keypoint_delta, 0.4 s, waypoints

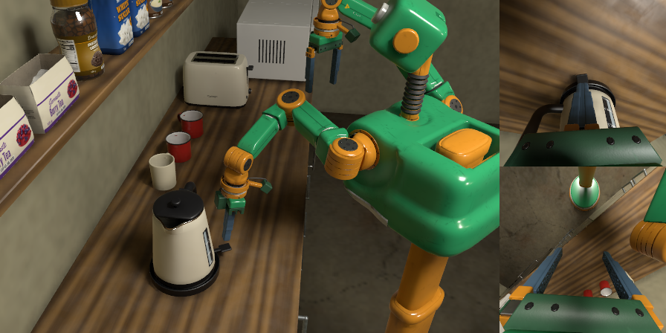R 194 518 1139, 0 100 0, -80 0 -60, 80. L -57 821 873, -15 99 -5, 32 0 -95, 0. Camera 903, 0 57 82, 100 0 0

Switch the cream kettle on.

R500500500 L498521499501500496499500504
